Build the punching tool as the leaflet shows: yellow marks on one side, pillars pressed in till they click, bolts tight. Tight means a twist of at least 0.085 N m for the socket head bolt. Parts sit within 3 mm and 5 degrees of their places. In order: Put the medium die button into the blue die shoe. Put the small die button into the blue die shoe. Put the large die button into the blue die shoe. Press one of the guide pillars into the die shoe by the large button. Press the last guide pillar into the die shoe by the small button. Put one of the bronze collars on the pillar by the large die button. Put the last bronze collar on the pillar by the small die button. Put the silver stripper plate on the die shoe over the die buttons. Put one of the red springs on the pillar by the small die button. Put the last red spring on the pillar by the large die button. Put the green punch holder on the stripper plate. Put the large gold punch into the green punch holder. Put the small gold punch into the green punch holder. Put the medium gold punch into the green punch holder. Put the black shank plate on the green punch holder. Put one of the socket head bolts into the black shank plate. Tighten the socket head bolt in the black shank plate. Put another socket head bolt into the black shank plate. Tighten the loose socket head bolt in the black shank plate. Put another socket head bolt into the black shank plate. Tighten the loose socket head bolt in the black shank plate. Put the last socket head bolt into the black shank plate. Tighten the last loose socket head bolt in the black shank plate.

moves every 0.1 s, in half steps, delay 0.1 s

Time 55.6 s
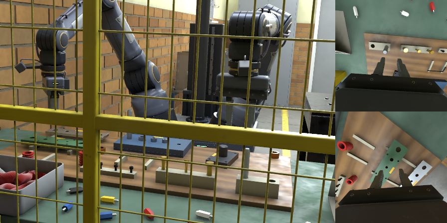C511 R421568550500600500462500593044e444475618 L545556480500600500404500526034e575495552

L509514493
L502508500
L500502502
hold
hold
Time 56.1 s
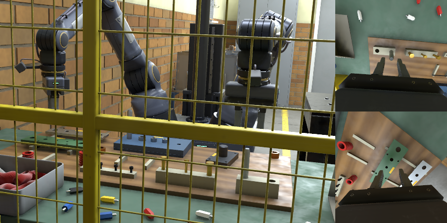C511 R421568550500600500462500593044e444475618 L548559476500600500404500526034e575498550

hold
hold
L499498504
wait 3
L498508502
L498518502
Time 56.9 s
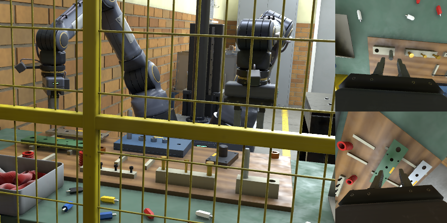C511 R421568550500600500462500593044e444475618 L547560476500600500404500526034e575498550

L498530502
L500536502
L502538502
L502536502
L502528502
